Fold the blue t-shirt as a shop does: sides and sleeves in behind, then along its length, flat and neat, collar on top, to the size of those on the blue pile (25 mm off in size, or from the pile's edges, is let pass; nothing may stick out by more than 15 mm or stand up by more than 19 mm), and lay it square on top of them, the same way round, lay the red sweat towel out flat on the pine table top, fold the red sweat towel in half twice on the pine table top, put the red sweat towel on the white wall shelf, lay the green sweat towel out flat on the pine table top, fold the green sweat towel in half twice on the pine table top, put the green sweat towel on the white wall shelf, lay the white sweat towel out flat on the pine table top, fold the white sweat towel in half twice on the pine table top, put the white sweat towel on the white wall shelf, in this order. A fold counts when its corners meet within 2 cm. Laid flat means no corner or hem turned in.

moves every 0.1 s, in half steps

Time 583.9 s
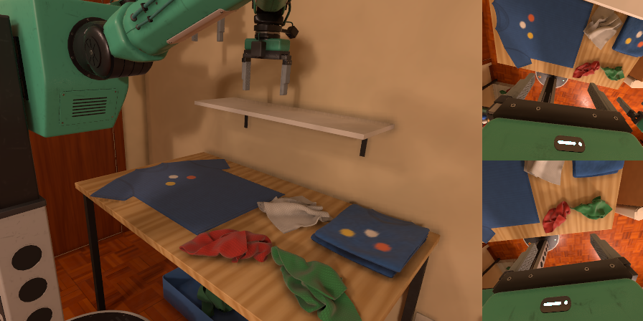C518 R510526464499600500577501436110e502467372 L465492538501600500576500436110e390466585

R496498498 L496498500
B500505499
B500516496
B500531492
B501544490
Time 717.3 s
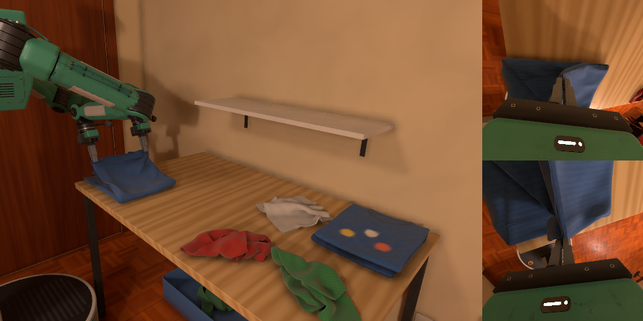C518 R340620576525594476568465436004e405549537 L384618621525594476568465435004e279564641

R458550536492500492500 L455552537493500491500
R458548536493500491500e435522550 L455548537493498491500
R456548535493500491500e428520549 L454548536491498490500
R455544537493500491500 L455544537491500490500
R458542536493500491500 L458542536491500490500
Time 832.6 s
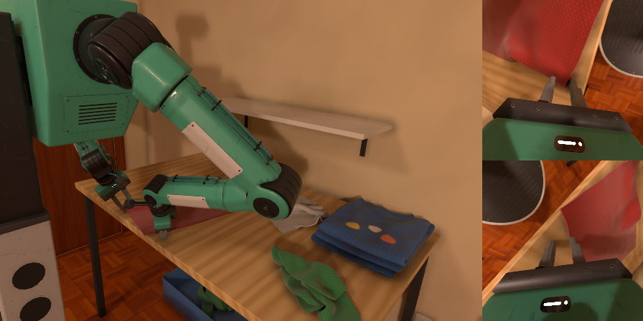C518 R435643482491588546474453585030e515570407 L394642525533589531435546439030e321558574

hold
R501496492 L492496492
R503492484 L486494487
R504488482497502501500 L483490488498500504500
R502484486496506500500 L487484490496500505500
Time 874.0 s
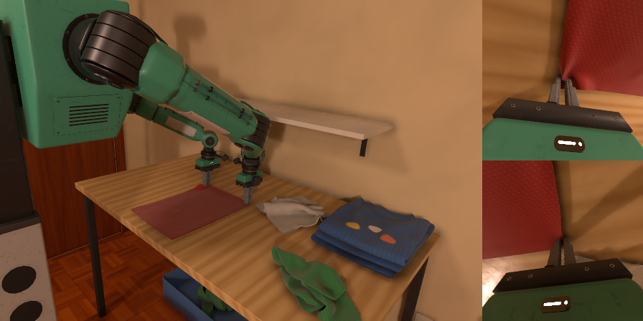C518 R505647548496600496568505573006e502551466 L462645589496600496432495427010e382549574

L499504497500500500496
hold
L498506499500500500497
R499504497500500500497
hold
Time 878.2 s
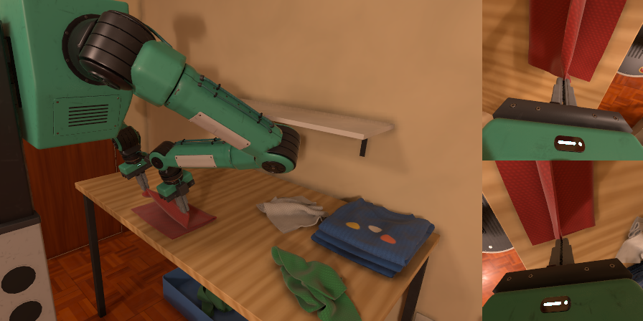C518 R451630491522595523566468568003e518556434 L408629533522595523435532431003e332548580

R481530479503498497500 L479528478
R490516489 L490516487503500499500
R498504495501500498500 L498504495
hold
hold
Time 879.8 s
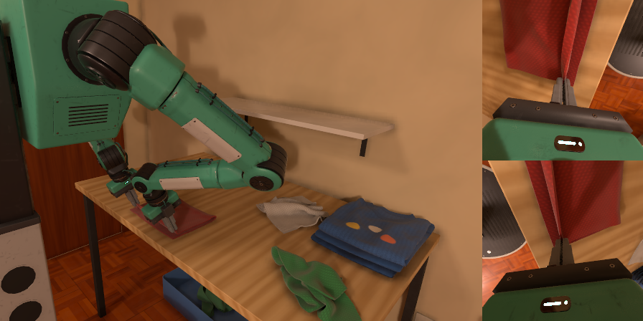C518 R443642483526593527565463566003e511566432 L402641526526593527434538435003e329556575

hold
hold
hold
R501500498500500500523 L499500497500502500523
hold
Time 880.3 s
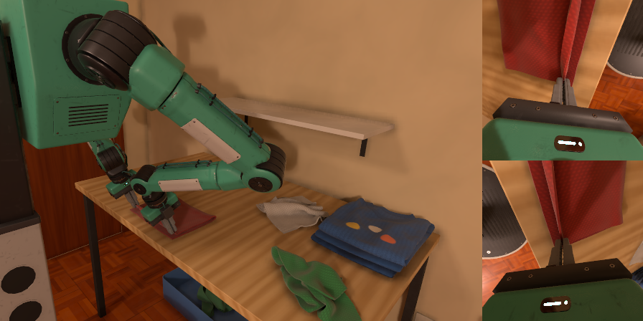C518 R443643482526593527565463566013e511566432 L402642526526593527434538435010e329557575

L500498500500500500500
R499498497 L500498500
hold
hold
hold
R496492494499500502500 L496492494499500502500
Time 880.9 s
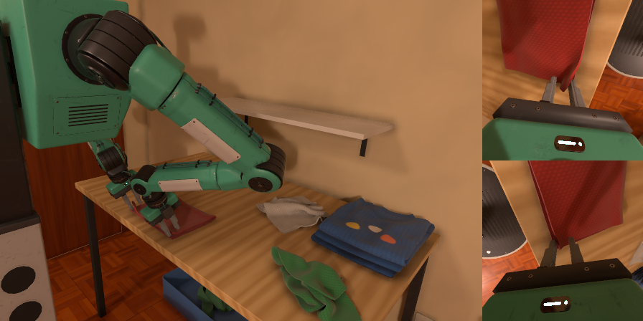C518 R443643482526593527565463566026e511566432 L402642526526593527434538435026e329556575

R491486490497500503500 L491486490496500505500
R491478490493500506500 L491478490492500508500
R494472493492500509500 L494472493492500509500
R497468497488500512500 L498466495489500510500
R498468499488500512500 L500466496489500510500
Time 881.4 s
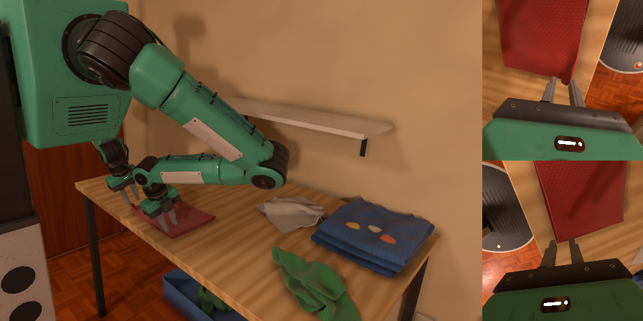C518 R441637481519596520567472568026e513563432 L400636524519596520431528433026e329553577

R500470500490500509500 L501470498492500509500e511476516
R502478501493500506500 L500480500492500508500
L501488498
R501496498
hold
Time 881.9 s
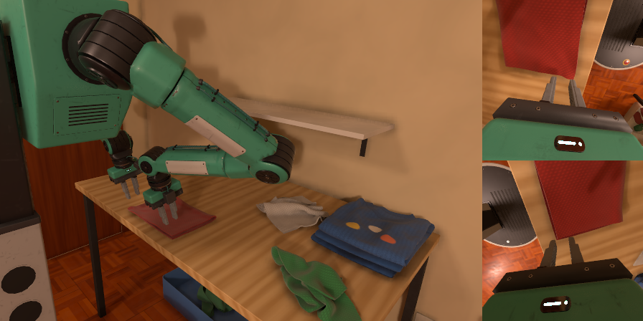C518 R441632481514598515568479570026e515560432 L400631524514598515430521432026e330549579

hold
L500500500
hold
hold
R499502497
hold
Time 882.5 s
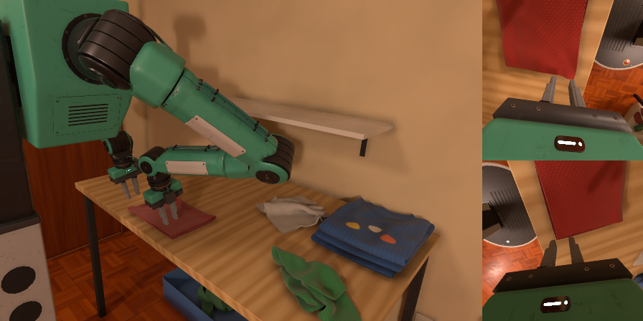C518 R441633481514598515568479570026e515560432 L400631525514598515430521432026e330549579

hold
hold
R501494498501508503512 L513494501499492502512
R503492497502516505500 L526488505496484505500
R504490495504526506500 L541482507493476506500
R504490495504532506500e502506481 L553480508492470508500
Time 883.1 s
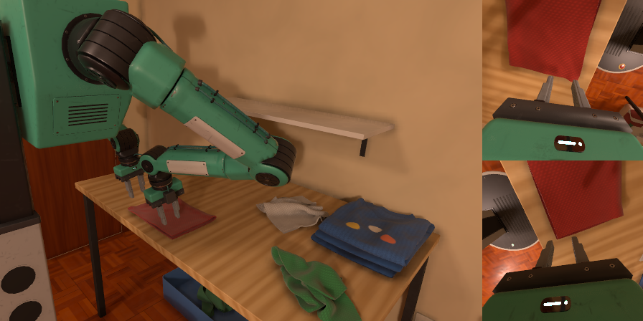C518 R442631481513598515577480561038e516562429 L405629526510599513437517424038e335550579

R504490495505534509500 L558480508492466509500
R504492495505534509500 L559482506490464509500
R502492495505534509500 L556486501490466509500
R502492496505534509500 L557488499492466509500
R503496497505534509500 L556490496492466509500
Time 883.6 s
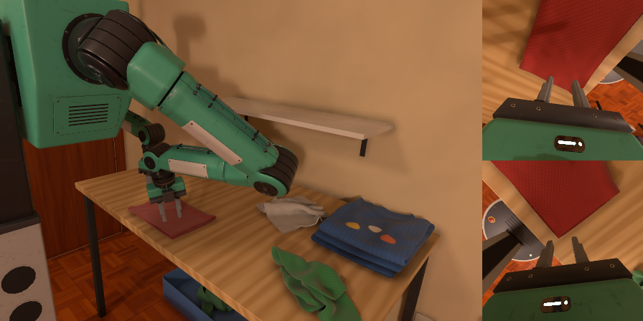C518 R443629480510598515593486533038e515564421 L421625527498600506464505407038e349553579

R503498497505534509500 L556490496492466509500e553510493
R503498499505536509500 L555492494492466508500e552510490
R500498500505534509500 L552496490492466508500
R500498500503532508500 L551498487496466505500
R501500498501532507500 L552500486501464503500
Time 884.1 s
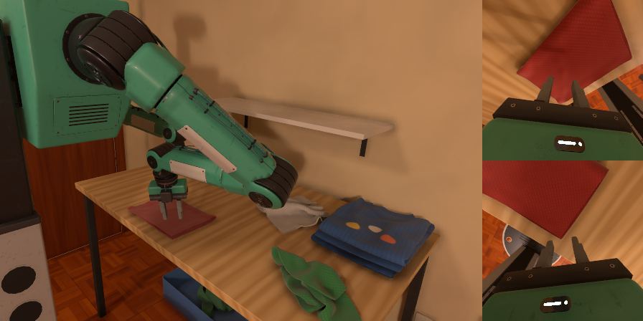C518 R444629480507599515600493500038e513568414 L436624525490599496496496400038e363557575

R503502499501532507500e495508487 L552504486505466502500
R502506501501532507500 L555506485507466503500
R502506501500532509500 L556510483508464501500
R500508500500532509500 L554512480506464501500
R500510500501532507500 L553514479506464501500
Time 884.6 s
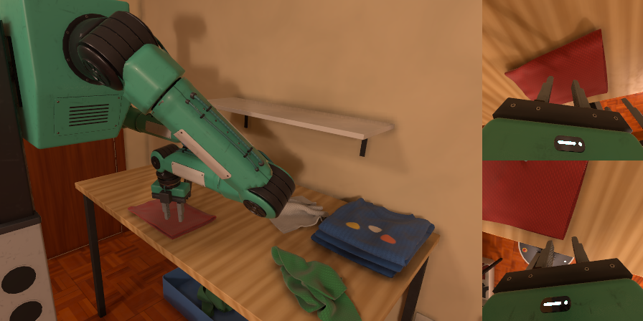C518 R445631481504599514595501470038e511572409 L451626521489599498530501405038e376563567

R499512502501532507500 L553516477508464501500
R501514503500532509500 L552520475508466501500e554514460
R502516501500530509500 L553522473506466501500
R502518501501532507500 L554524471506464501500
R501518503499530506500 L550526470506466501500
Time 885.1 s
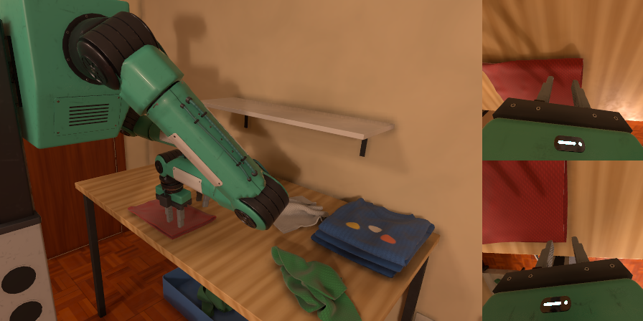C518 R445635481500599513582508443038e507576404 L467632514487599500560508420038e390568555

R499514502499524506500e492508492 L540522474506472501500
R499510502500518504500e496504494 L526516481504480500500
Re497502497 L513508490503490499500
hold
hold
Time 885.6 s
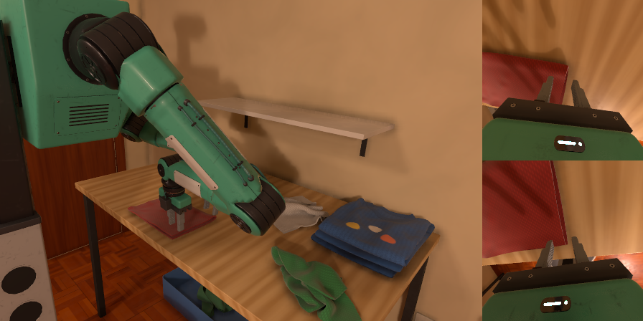C518 R446638482498599513573510432038e505577402 L473636510486599501572511431038e397570548

hold
hold
L498498499
hold
R496498500500502500500
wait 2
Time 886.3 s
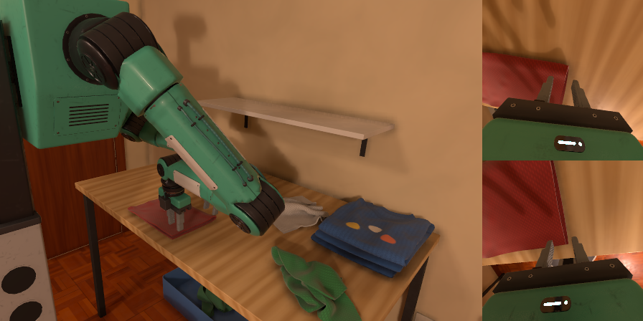C518 R445637482498599513572510431038e505577402 L473636510486599501572510431038e397570548

hold
R497502501 L496502498
R497508501 L496508498
R497514501 L496514498
R499518502 L496518498
R500520500 L496518498
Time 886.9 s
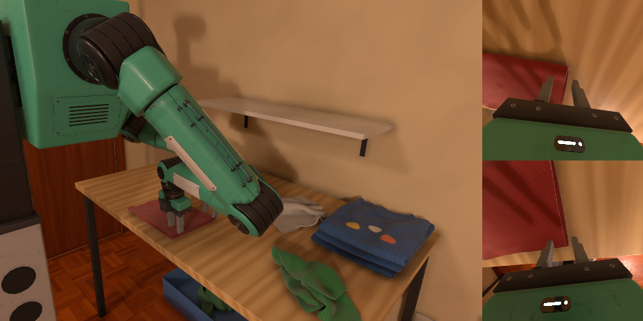C518 R445640482498599513572510431038e504578402 L473639510486599501572510431038e396571547

R498520499 L496518498
R496518498 L496520498
R498518499 L498520499
R497516501 L498514499
R497510501 L498510499
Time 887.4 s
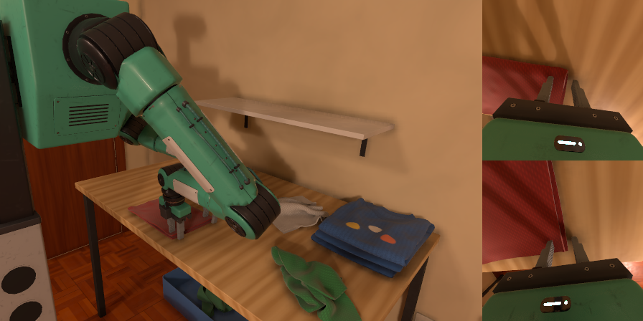C518 R445646482498599513572510431037e503579402 L473645510486599501572511431038e396573545

R498506499
hold
hold
R498504499501500498492 L498500499500500500492
hold
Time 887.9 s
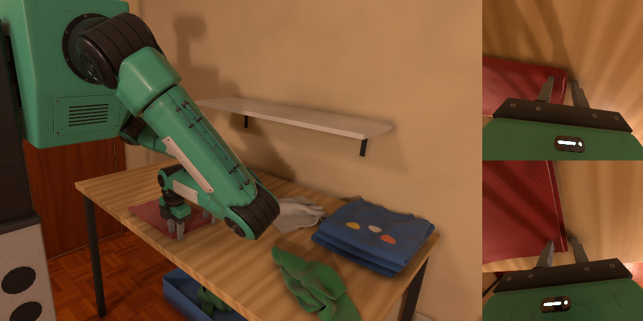C518 R445646482498599514572511432030e502579401 L473645510486599501571511431030e396573544

R501504498498500499492 L498500499498500499492
hold
R501504498498500499492 L498502499500500500492
R501504498
R500506500499500497493 L498502499500500500493
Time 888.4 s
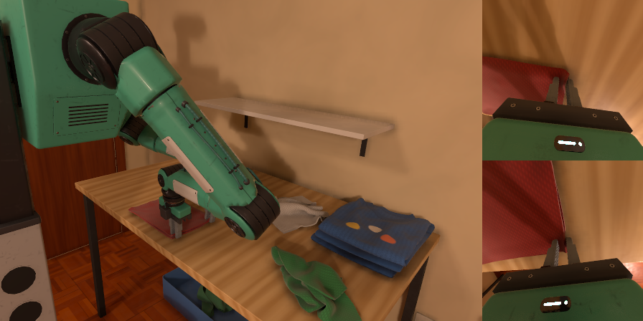C518 R445646482498599514572511432017e503579401 L473645509486599501571511431016e396573544

hold
R498506499500500500495 L497504501500500500496
hold
R498508499498500499497
hold
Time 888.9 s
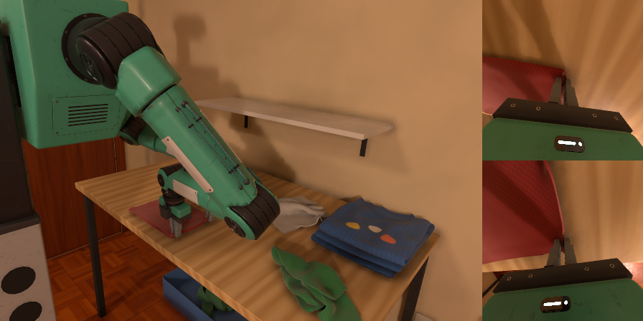C518 R445645482499599514572511432008e503579402 L473645509486599501571511431007e397573544

R496508498500500500497 L497506501499500497497
R496508498500500500497
R499510497498500499497
hold
L498506499500500500497
hold
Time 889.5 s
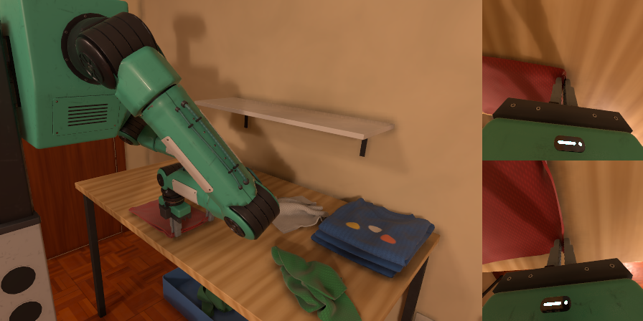C518 R445645482499599514572510432007e503579402 L473644510486599501571511431005e396573545

hold
R496496500497500501500e504498511 L495494502
R491480505496500500500e505498519 L491478505499500497500e491492520
R484464511494500499500e501500529 L484462513497498497500
R476452516494500499500e494502539 L476448520497500497500
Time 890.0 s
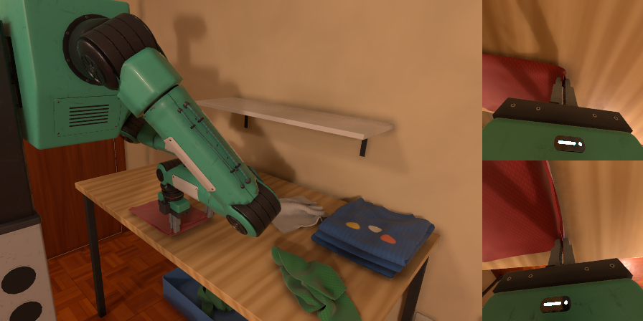C518 R444641484499599512572509432005e503579405 L471640511487599500572509431004e394572549

R467448525495500498500e489506550 L469446526497500497500
R460450531497500497497e481510559 L463450530497500497500
R459452534497500497500e476510564 L460454533495500496500
R461454535495500496500e473510567 L459456534
R461454533495500496500e472508569 L460452533495498496500
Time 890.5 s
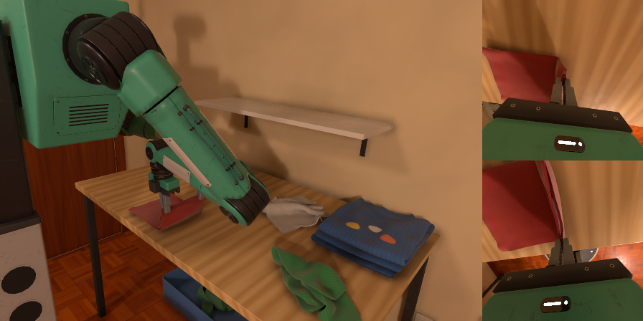C518 R435628492502600508573504431004e498582421 L462627519491600497572504431004e382568560

R461450533496500494500e470504568 L462448532495498496500
R460446533496502494500e467500571 L462448532495500496500
R460448533495502496500e476488579 L462448532493500495500
R461458533495500496500e487476584 L460458531493500495500
R462472532495500496500e490468583 L461472533493500495500
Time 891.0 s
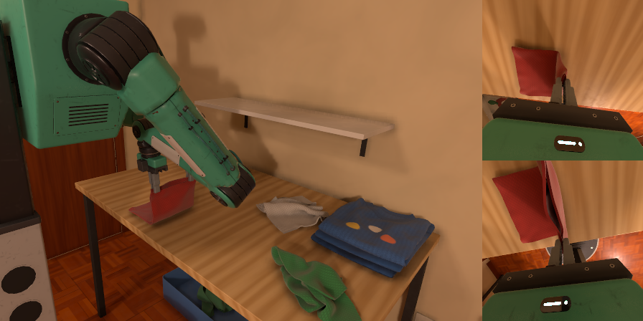C518 R424615501506600504572498431004e491580441 L451613528496600491572497431004e368563570

R462496532495500496500e492464577 L462498532494498493500
R464518532495500496500e490464572 L463520530492498492500
R465538530495500496500e475482552 L464538528492500492500
R466550529495500496500e460500537 L463550530492500492500
R464552528495500496500e452508529 L464552528493498491500
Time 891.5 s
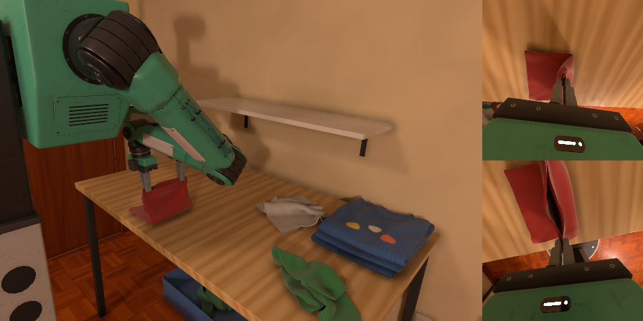C518 R415621510511599499572491431004e485574458 L441620537503599485572488432004e351562573

R466548529496500494500 L465548526493498491500
R468546528496500494500 L466546527492500492500
R469546526497500497500 L466546527492500492500
R475536522497500497500 L473536521494500493500
R483526514 L481526514495500496500
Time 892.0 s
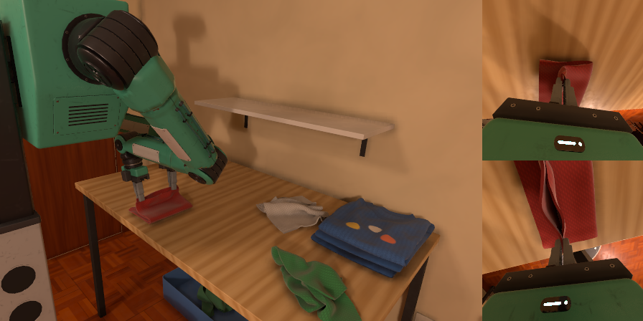C518 R406634518515599494571485432004e472576465 L432632545510597478571478433004e337562572

R491512505 L491512505
hold
L501498498
hold
hold
hold
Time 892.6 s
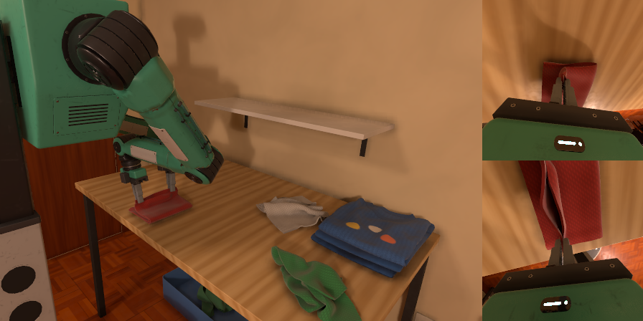C518 R405635519516599494571485432004e470576465 L431634546510597477571477434004e336562571

hold
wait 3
R498502499499500497500 L498502499499500497500
R495508502 L495506502
R491512505 L491510507499498497500
R491514507 L489512510497498497500
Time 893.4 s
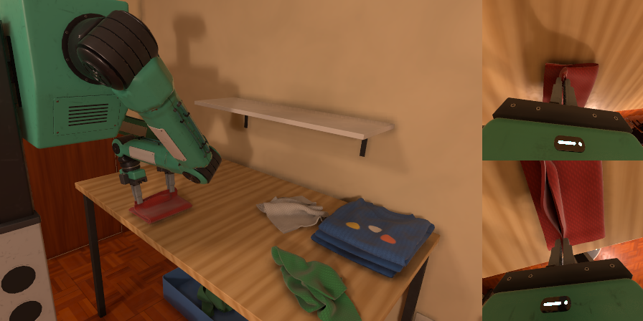C518 R404637520517598494571484432004e468577466 L430636547512597477571476434004e334562571

R490514509498500499500 L489514510497500497500
R490514509 L490514509
R491512507 L491510507499500497500
R492508503 L494506504
R496504500 L497504503
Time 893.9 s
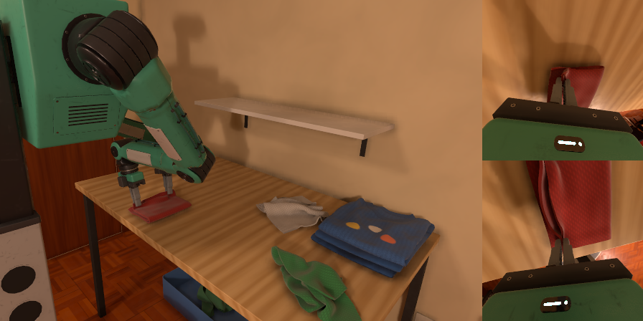C518 R401641523517598493571483432004e464577468 L428639550514596475570473434004e331562571

hold
hold
hold
R499500497500502500524 L502498496500500500524
hold
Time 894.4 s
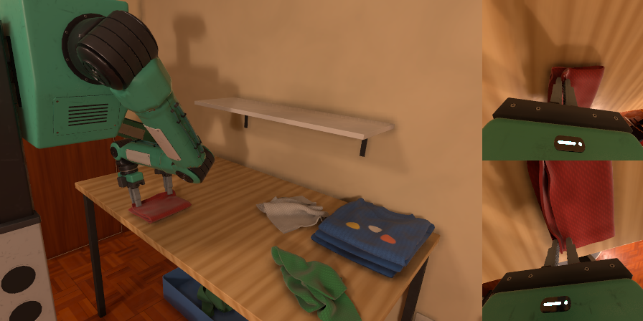C518 R401641523517598493571483431026e463577468 L428640550514596475570473434004e331562571

hold
hold
hold
hold
hold
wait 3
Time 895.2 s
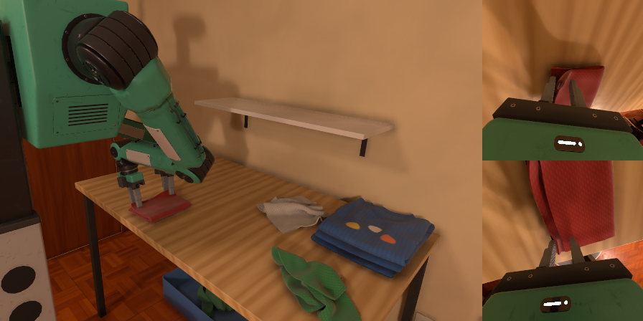C518 R401641523517598493571483431028e463577468 L428640550514596475570473435028e331562571

R497494501 L495492502
R493488506502498501500 L491486505501500503500
R491478505503498503500e505490509 L493480506503500503500
R495472502505500504500e512490507 L497474503507500505500
R499470502505500504500 L497468501508500508500
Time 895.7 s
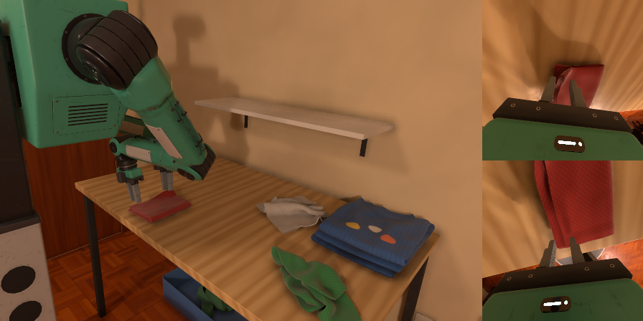C518 R399636524515599495571486431028e464576469 L426635552511597478571477434028e330560572

R498470499505500504500 L498468499508500508500
R499474497505500504500 L498472499506500507500
R499480497 L498480499504502506500
R499488497 L499488497
hold
